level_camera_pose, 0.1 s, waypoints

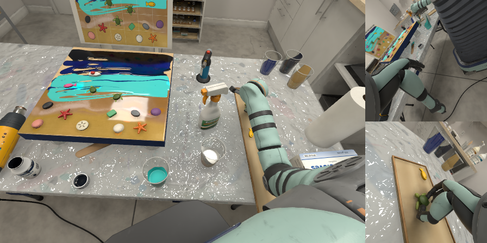R 327 601 484, -1 100 0, 80 1 60, 10, tips 14 23 91, 15 54 91, 5 37 57. L -563 509 -92, 6 100 -5, -66 0 -75, 81, tips 13 16 100, 18 -95 101, 3 -95 102. Base. Head -25 50. Camera 610, 4 83 56, 100 -5 0
R582650371499600500580501560010t500500500i500500500m500500500 L359627227506600495434500425081t500500500i500500500m500500500 B500500500 E500500

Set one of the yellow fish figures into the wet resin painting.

R582650370499600500587501550007t500501498i500497499m500499501 L359627227506600495434500424081i500499500 E501500
